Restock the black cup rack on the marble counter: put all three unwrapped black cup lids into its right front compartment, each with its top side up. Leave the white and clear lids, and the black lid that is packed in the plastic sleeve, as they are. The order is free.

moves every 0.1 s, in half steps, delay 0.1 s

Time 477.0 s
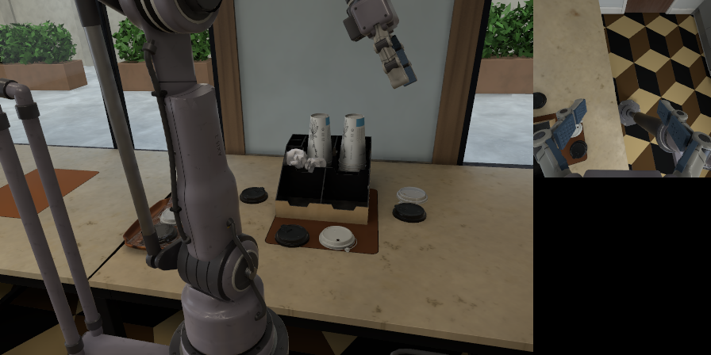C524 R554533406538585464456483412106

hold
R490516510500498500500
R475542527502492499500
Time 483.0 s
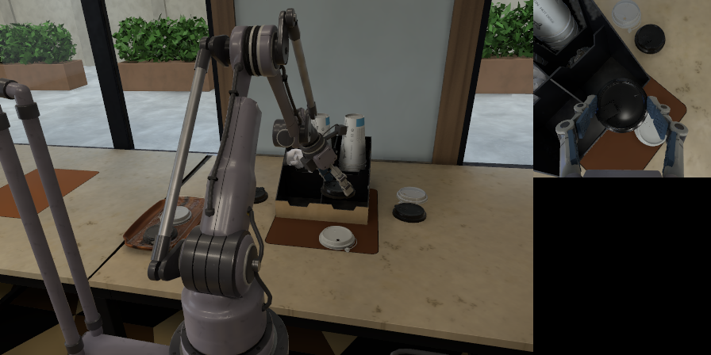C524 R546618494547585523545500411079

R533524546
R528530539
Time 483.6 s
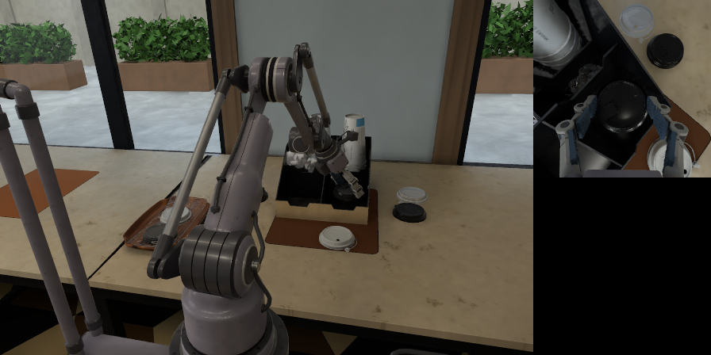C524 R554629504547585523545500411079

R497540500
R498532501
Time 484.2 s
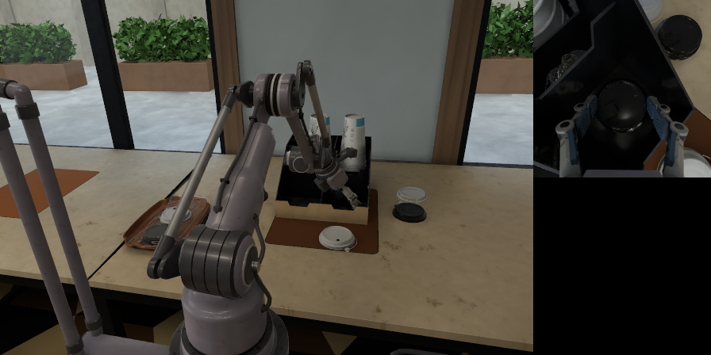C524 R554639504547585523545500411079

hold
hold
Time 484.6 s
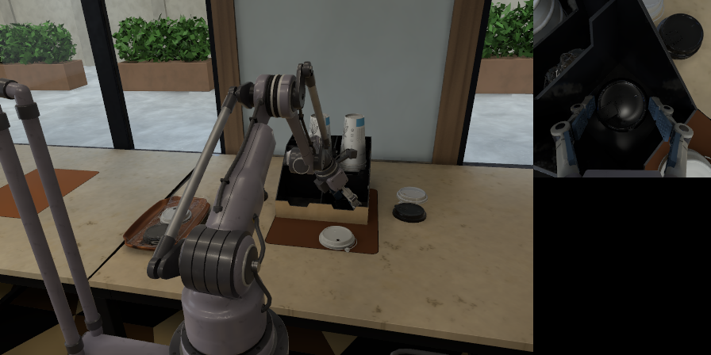C524 R554639504547585523545500411085

R500468500
R500438500
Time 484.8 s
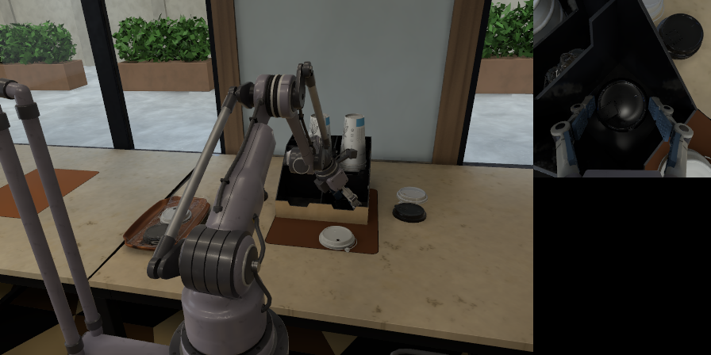C524 R554636504547585523545500411085

R502430499
R505436497
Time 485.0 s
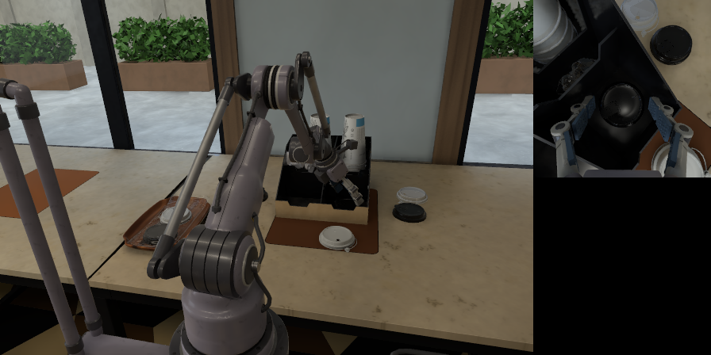C524 R554628504547585523545500411085

R521442485
R540448474
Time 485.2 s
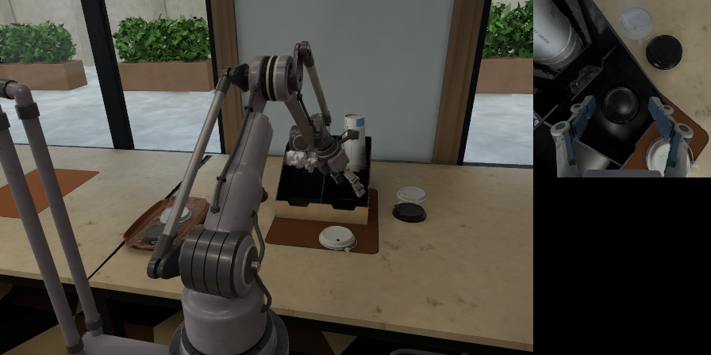C524 R556622502547585523545500411085

R559454462502498499500
R571458459502498499506
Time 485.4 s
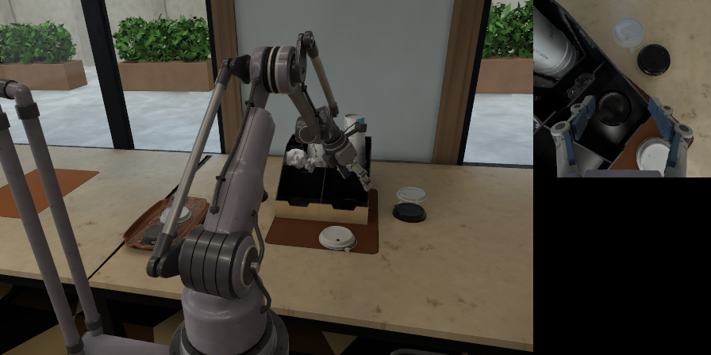C524 R562617498547585524545500411085

R578470461500500497500
R577486467502500496512
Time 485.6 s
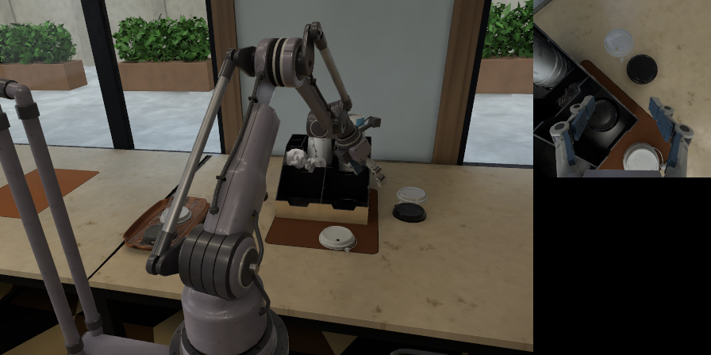C524 R570613493547585524545500411091

R574506479
R565526491500500497500
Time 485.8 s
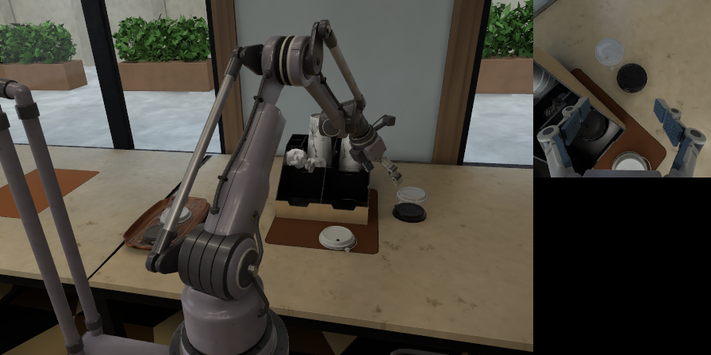C524 R579613491548584525545500411098

R560546504500500497500
R556560509502500496500
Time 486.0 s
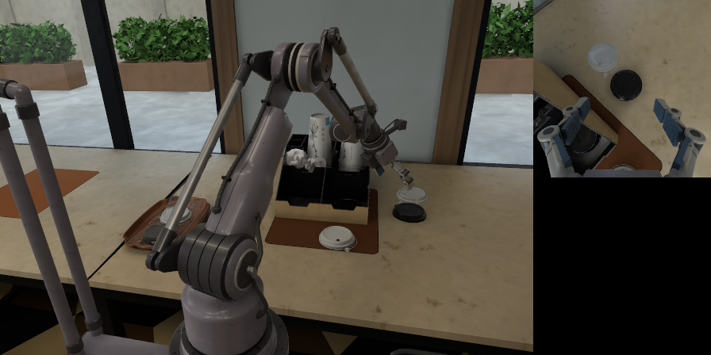C524 R585618491549584525546500411098

R539554509
R522540506
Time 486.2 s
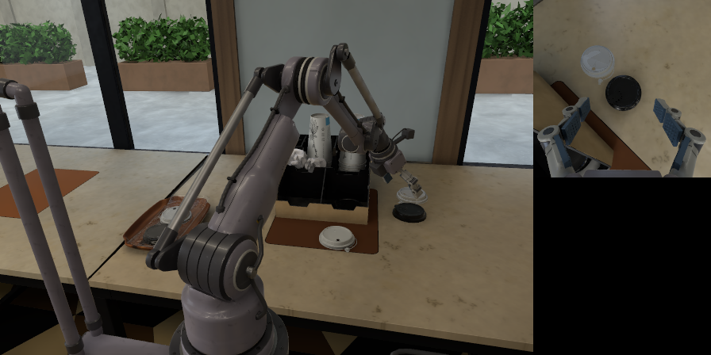C524 R590624492550583525546500411098

R510522503
R503508500
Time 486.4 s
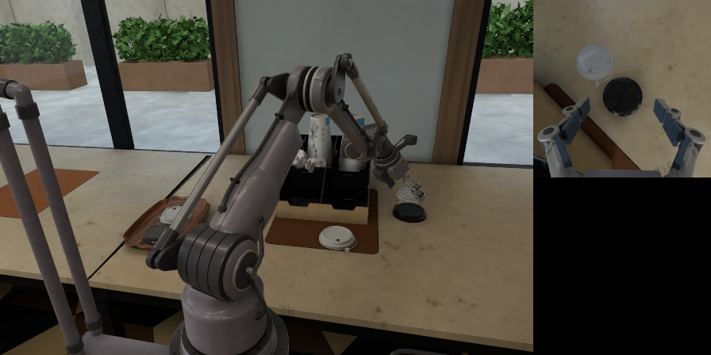C524 R591627492550583525546500411098

hold
hold
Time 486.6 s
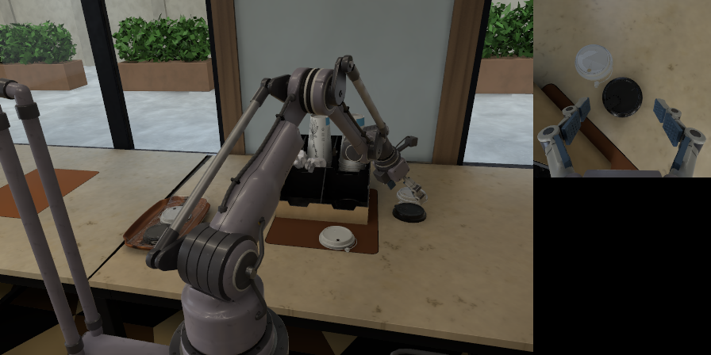C524 R592627492550583526546500411098

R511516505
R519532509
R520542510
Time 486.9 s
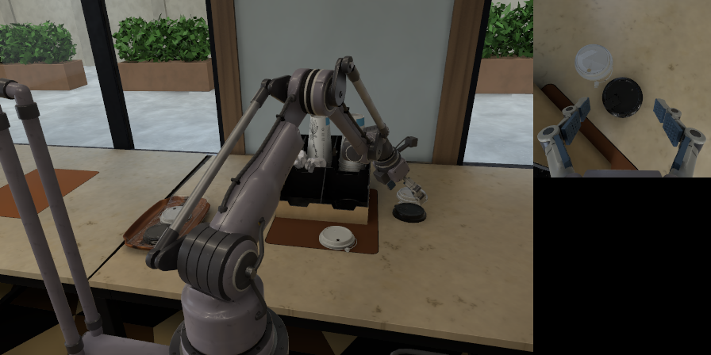C524 R593630493550583525546500411098

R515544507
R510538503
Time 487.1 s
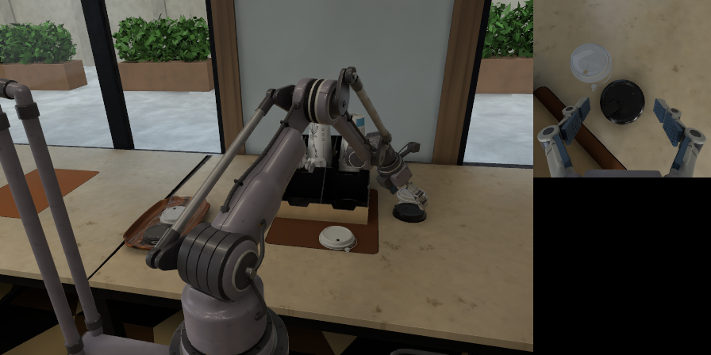C524 R595635494550583525546500411098

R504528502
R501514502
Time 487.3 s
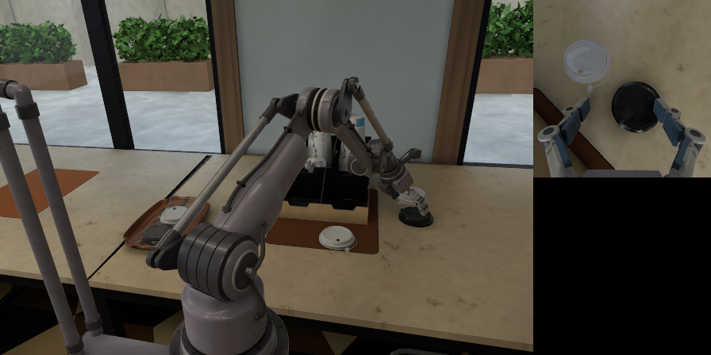C524 R596638494550583525546500411098

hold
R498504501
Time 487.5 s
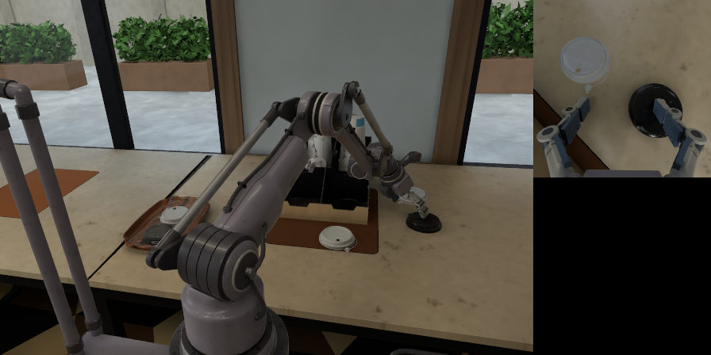C524 R596639494550583525546499411098

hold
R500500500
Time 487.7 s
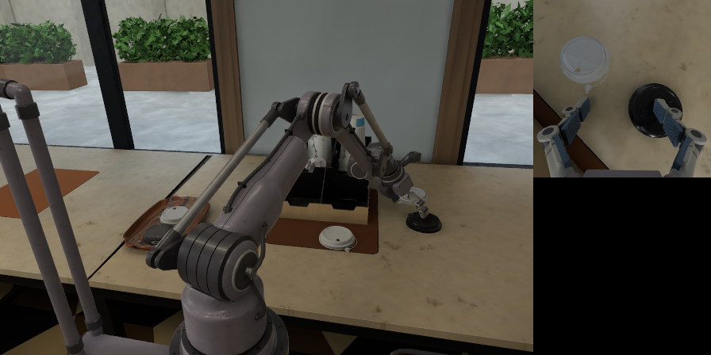C524 R596639494550583525546499411098

R503484493
R507468483
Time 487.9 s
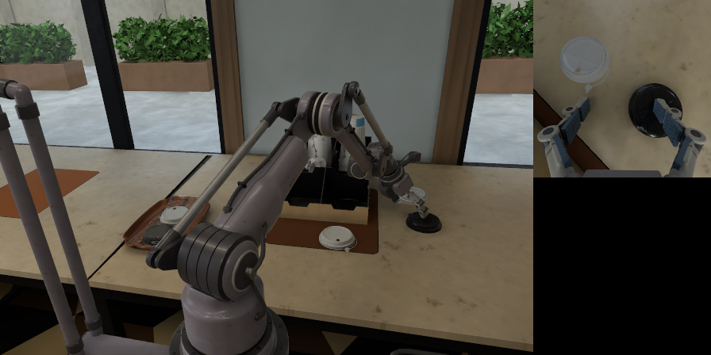C524 R596638494550583525546499411098

R513468466
R517482456
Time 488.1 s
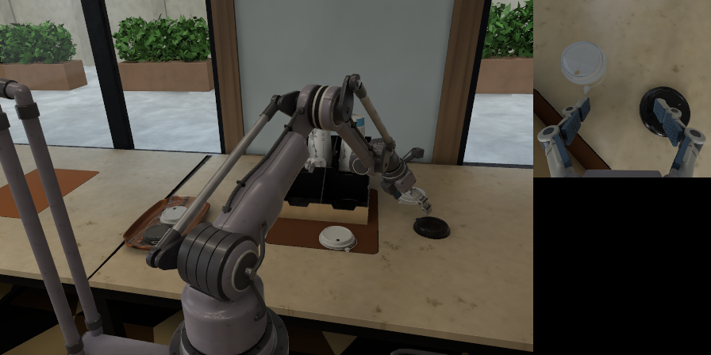C524 R597634490550583525546500411098

R521502453
R517518458
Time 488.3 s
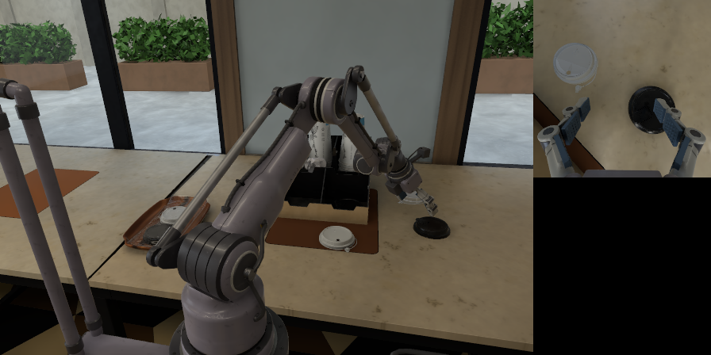C524 R600634485550583526546500411098

R511526470
R506530484
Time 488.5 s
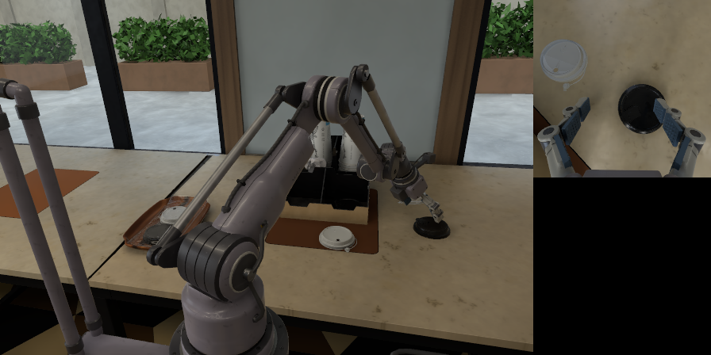C524 R601637481550583526546500411098

R503520493
hold
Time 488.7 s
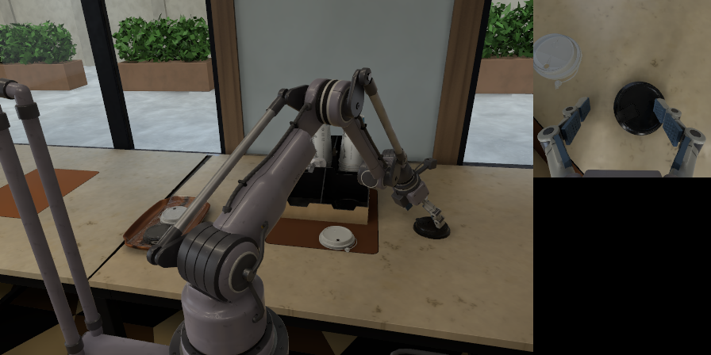C524 R601639481550583526546500411098

hold
R498476501
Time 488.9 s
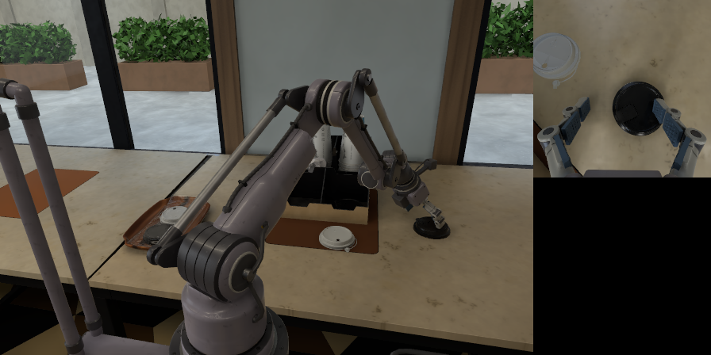C524 R601639481550583525546499411098

R499448498501502502500
R501446487501506502500
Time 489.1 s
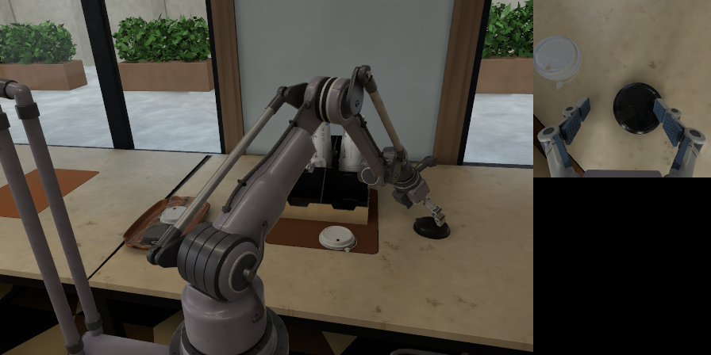C524 R601634480550583525545500411098

R501458474500510500500
R500472463500510500500
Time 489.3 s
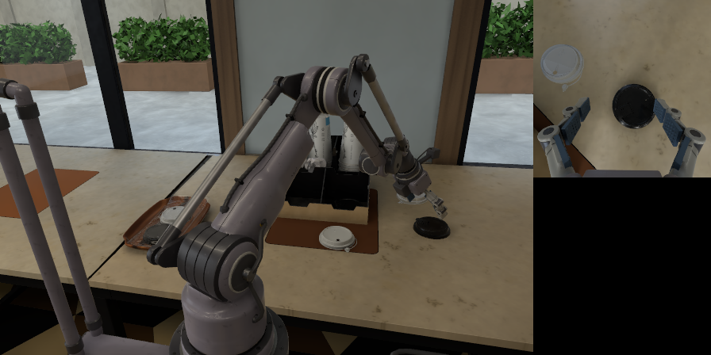C524 R601629478551583523542500409098

R499486461500508500500
R500496476500506500500
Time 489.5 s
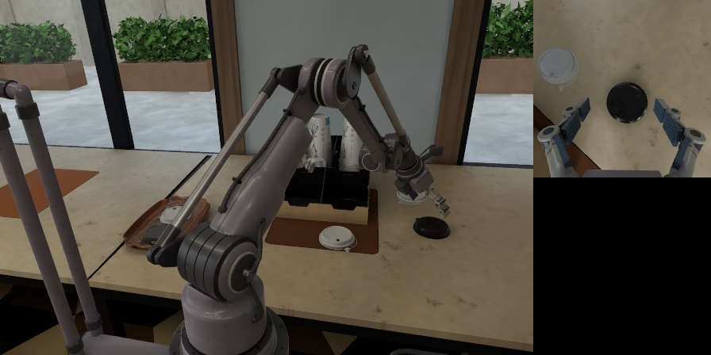C524 R601627473551583522539500408098

hold
hold
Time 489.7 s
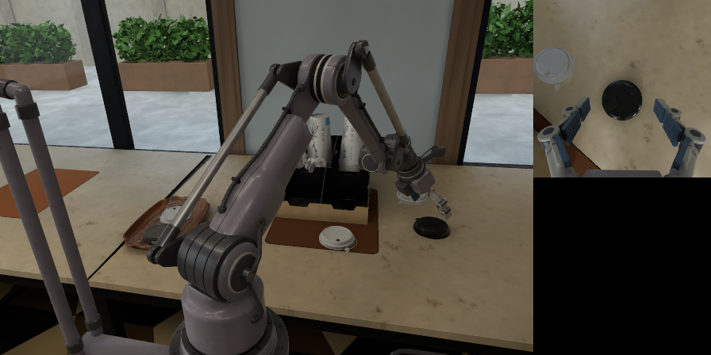C524 R601627472551583521538500408098

hold
R505518504
R511536505
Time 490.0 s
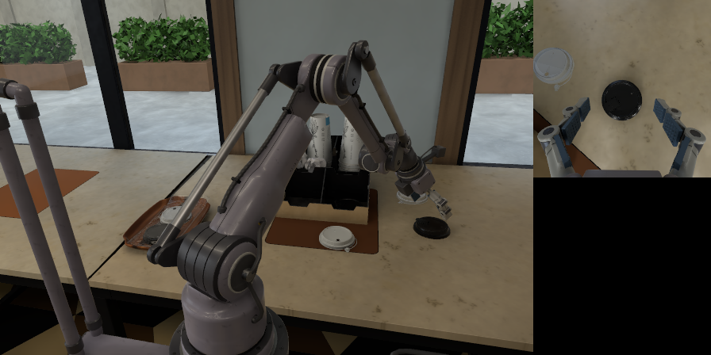C524 R601628472551583521538500407098

R513544505
R511544505
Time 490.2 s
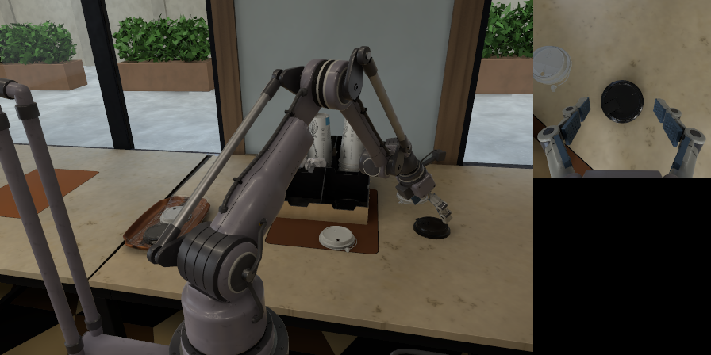C524 R602631473551583521538500408098

R507536503
R503528500
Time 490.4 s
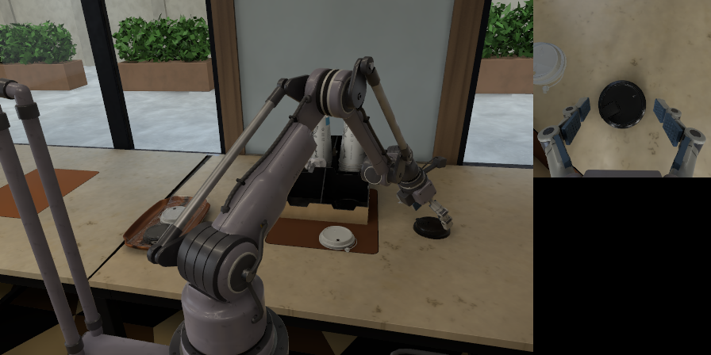C524 R604637474551583521538500408098

R500516500
hold
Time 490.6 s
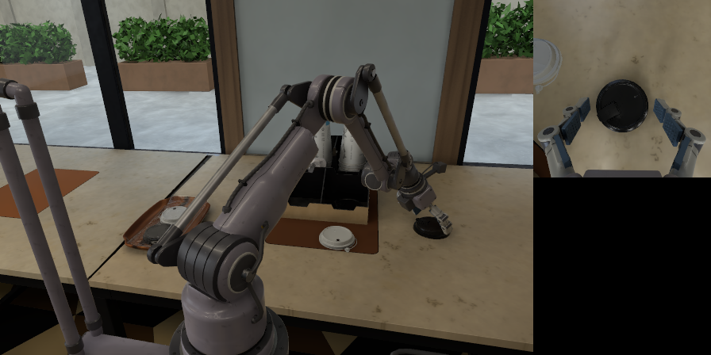C524 R604640474551583521538500408098

hold
hold
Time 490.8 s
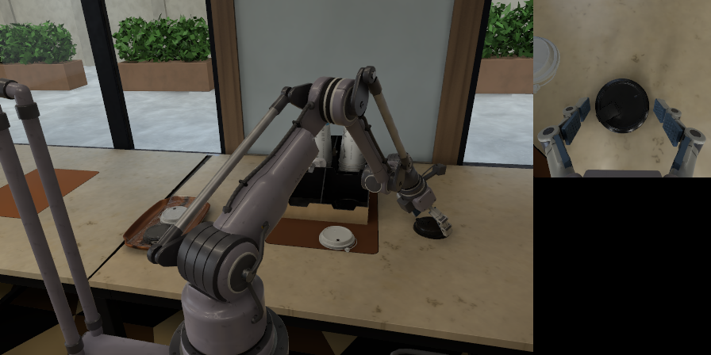C524 R604640474551583521538500408098

R500498500500500500476
hold
R500500500
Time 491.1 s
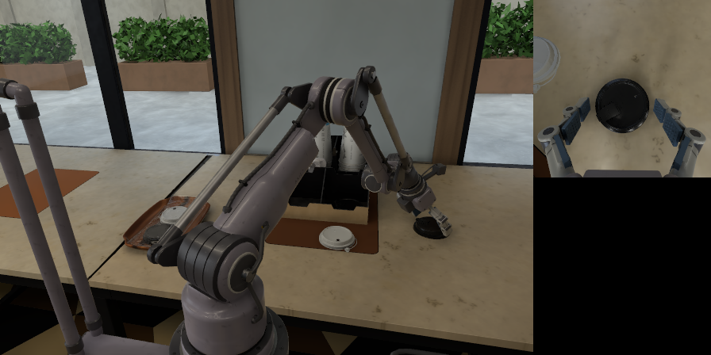C524 R604640474551583521538500408091

hold
hold
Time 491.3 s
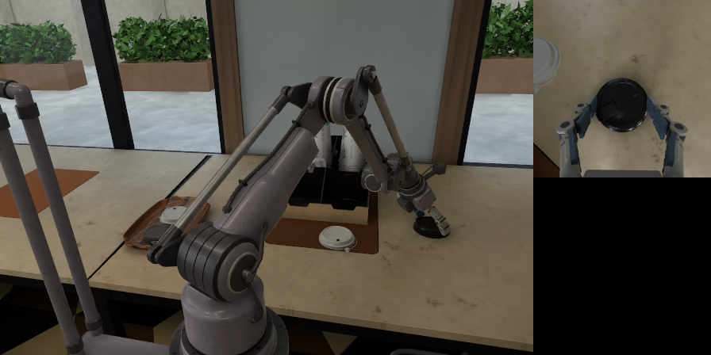C524 R604640474551583521538500408078

hold
R494484502499500498494
R482456506
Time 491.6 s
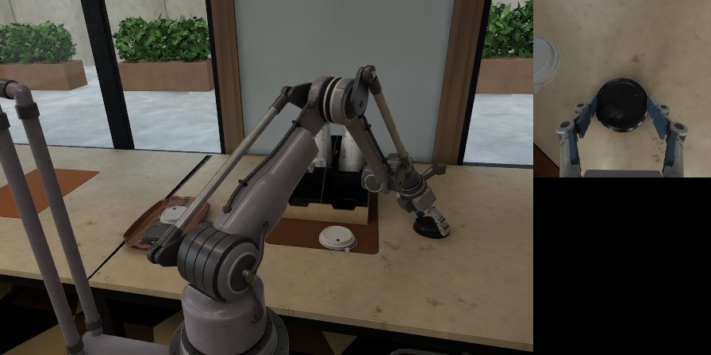C524 R604639474551583521538500408078

R464434511498498501500
R440426516500496503500
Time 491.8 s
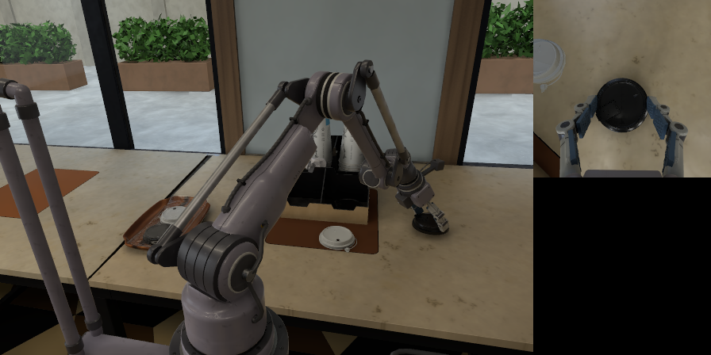C524 R601633474552583521538500408078

R421430520
R414438525500498503500
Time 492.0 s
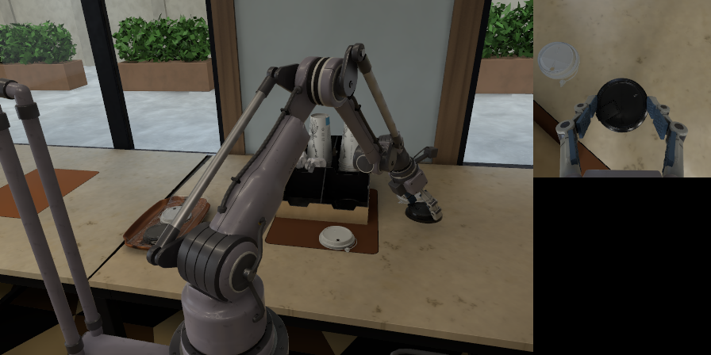C524 R593625476550584522540500408078

R411446527500496503500
R406452530500496503500
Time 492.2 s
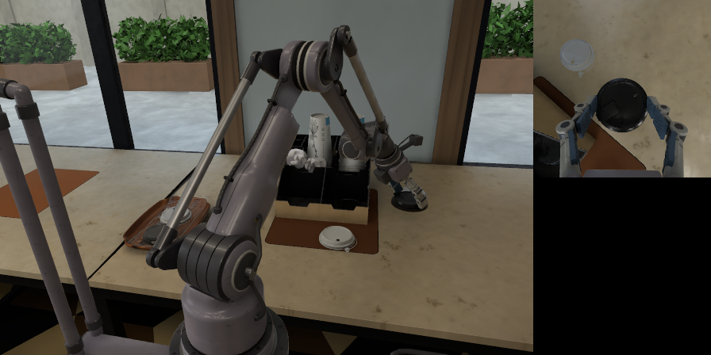C524 R584618479549584522540500409078

R404462534498496501500
R405470539497498502500
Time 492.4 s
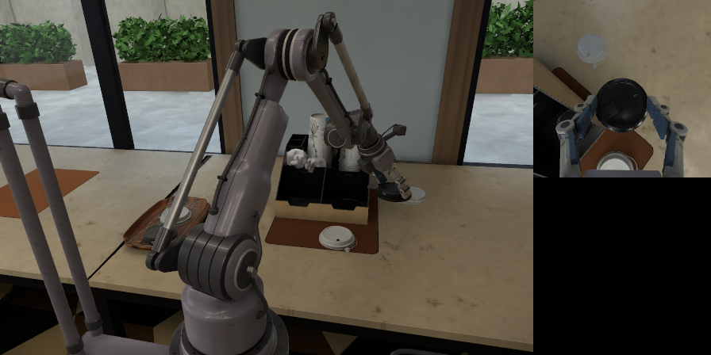C524 R573613483548585523542500409078

R409484545498498504500
R418500551500498503500
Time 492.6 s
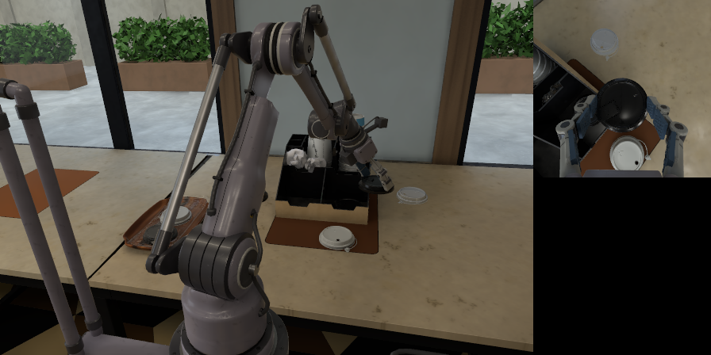C524 R562610488548585522542500409078

R439514549
R463522541
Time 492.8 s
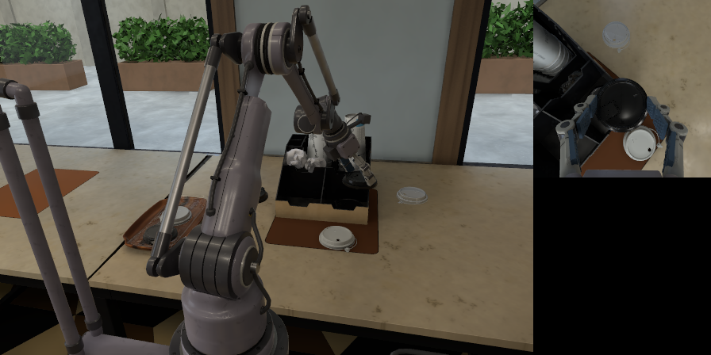C524 R554611494547586522543500410078

R484522529
hold
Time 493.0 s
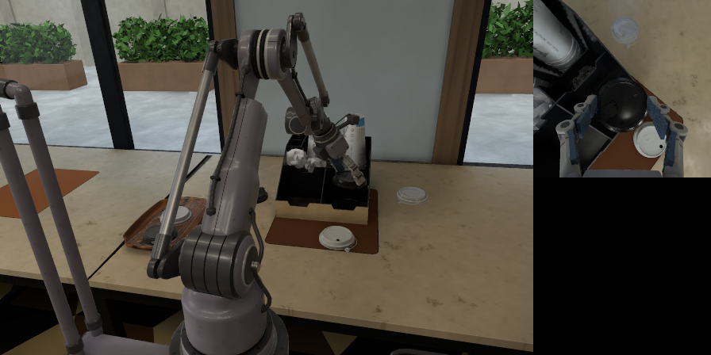C524 R551614498547586522543500410078

R500502503
hold
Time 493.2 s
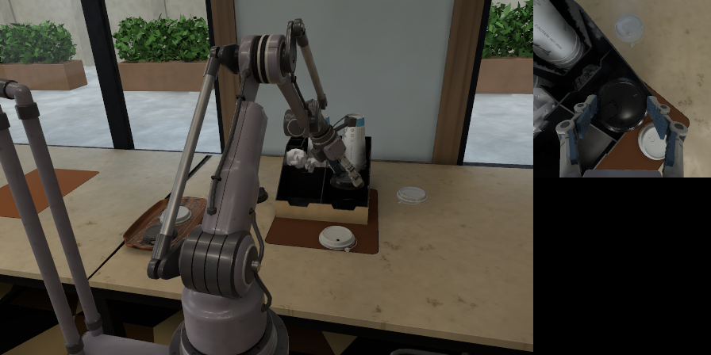C524 R551614499547586522543500410078

hold
R506522515
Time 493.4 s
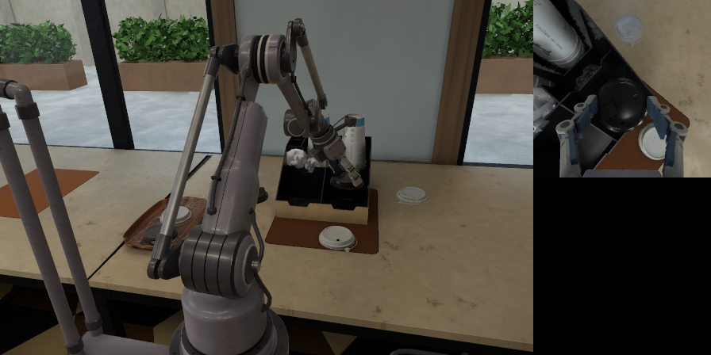C524 R551614499547586522543500410078

R511546529
R511560526
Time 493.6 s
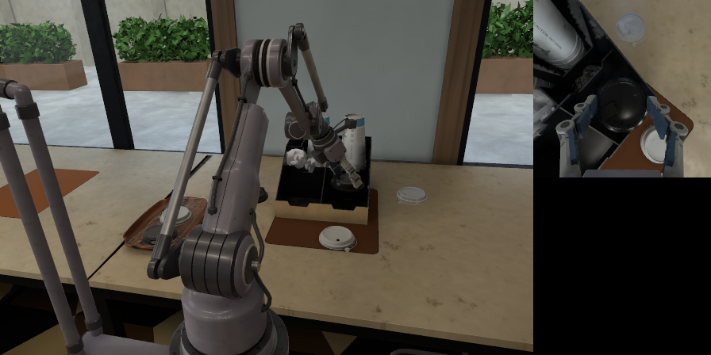C524 R552618501547586522543500410078

R510562515
R506556505
